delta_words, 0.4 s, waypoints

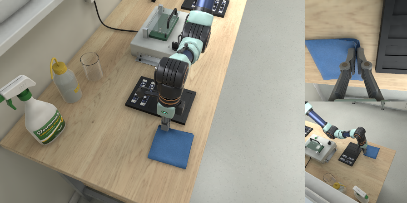R 38 671 387, -4 99 -11, 37 12 92, 3. Base. Camera 703, -1 81 59, 100 1 0

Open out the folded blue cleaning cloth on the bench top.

R right 5 down 5 away 10 tipaway 0 open 2 B500500500
